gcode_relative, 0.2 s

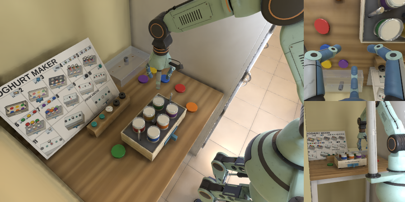R 522 37 955, -2 -1 -100, 50 87 -2, 69, tips 0 -43 147, 37 21 146, -37 21 147. Base. Camera 221 545 1527, 34 -53 -78, -81 -59 4

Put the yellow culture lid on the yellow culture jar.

G91 G1 X33.2 Y-29.7 Z-19.6 A0.2 B-0.4 C-14.7 S70.0
